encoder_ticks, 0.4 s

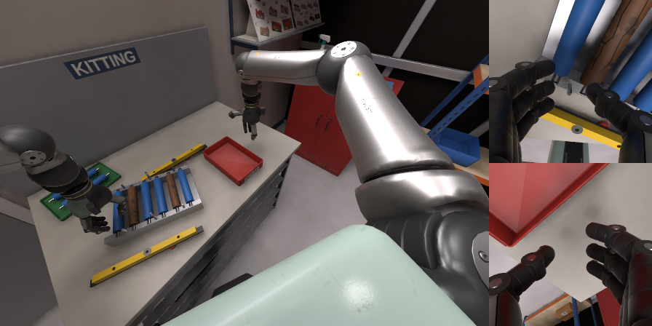R joints 107 27 -123 63 -74 19 137, 678 -306 988, 6 -7 -100, 98 -19 7, 32, tips 0 -26 145, 23 24 146, 0 24 146, -23 24 147. L joints 119 42 -130 111 -69 13 -94, 493 276 965, -3 7 -100, 38 -92 -7, 32, tips 0 25 145, 23 -24 147, 0 -24 146, -23 -24 147. Torso joints 754. Base. Head -23 49. Camera 129 -31 1478, 60 -26 -75, -40 -92 0
3267,2354,651,2763,1208,2266,3601,32,0,-26,145,23,24,146,0,24,146,-23,24,147,3407,2528,568,3312,1267,2194,977,32,0,25,145,23,-24,147,0,-24,146,-23,-24,147,754,0,0,2048,1782,2603

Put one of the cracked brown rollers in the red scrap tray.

3267,2353,651,2764,1208,2265,3602,33,0,-26,145,23,25,146,0,25,146,-23,24,147,3407,2529,568,3312,1268,2193,977,32,0,26,145,23,-24,147,0,-25,146,-23,-24,146,754,-3,2,1910,1782,2603
